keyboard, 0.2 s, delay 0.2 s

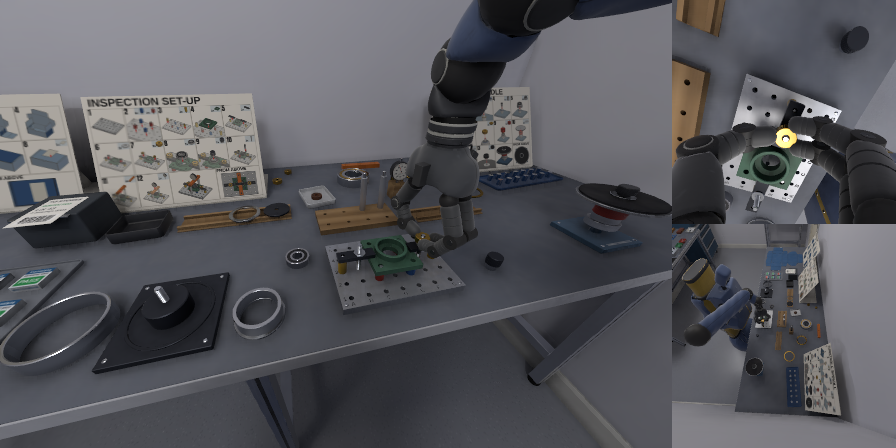R 157 260 326, 0 100 0, 50 0 -87, 13, tips 0 -20 158, 15 14 159, -15 17 160. Base. Head -3 34. Camera 317, 0 56 83, 100 0 0

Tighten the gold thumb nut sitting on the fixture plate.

> e3 x13
